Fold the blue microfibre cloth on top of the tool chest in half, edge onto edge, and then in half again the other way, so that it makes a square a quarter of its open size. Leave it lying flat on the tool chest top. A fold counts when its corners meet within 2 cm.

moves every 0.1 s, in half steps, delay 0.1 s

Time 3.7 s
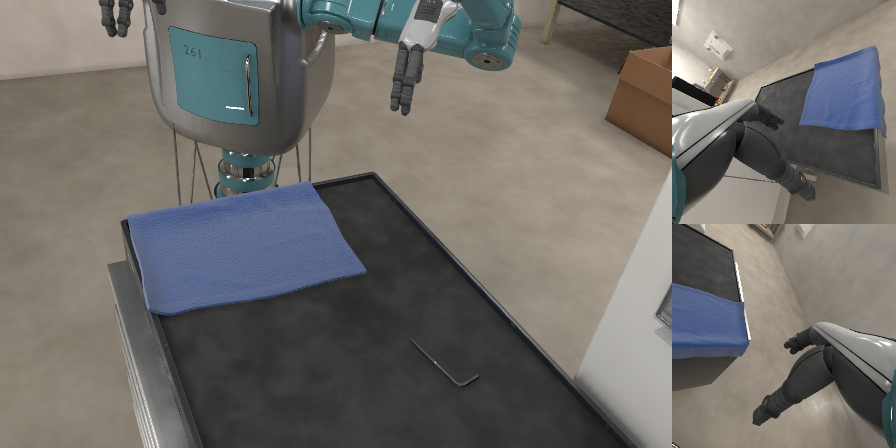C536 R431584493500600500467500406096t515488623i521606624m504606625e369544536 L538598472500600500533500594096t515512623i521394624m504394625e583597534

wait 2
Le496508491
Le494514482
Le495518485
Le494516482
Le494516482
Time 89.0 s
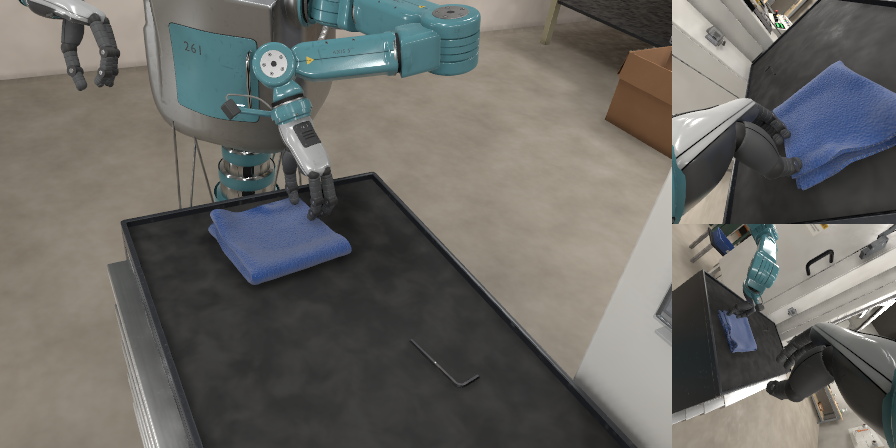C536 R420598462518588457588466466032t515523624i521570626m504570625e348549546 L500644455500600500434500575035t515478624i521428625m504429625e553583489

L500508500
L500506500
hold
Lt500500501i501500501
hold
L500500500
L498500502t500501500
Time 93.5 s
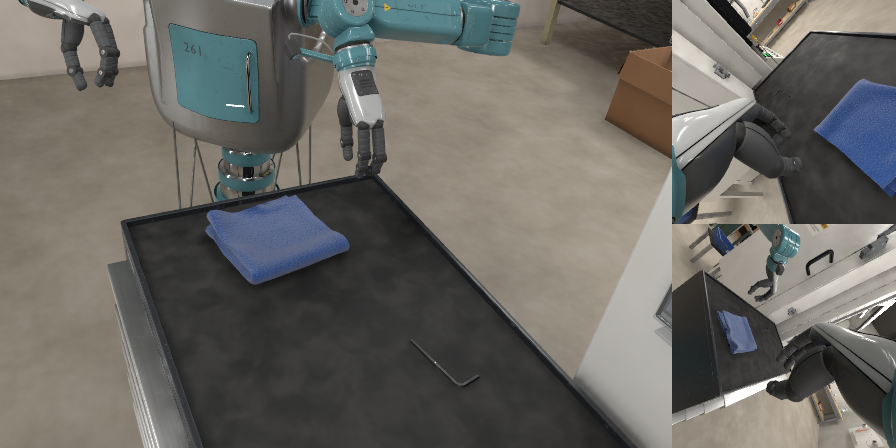C536 R420598463518588456588466466032t515523624i521570626m504570625e348549546 L519620454500600500457500590035t515478624i521428626m504429625e573583509

done
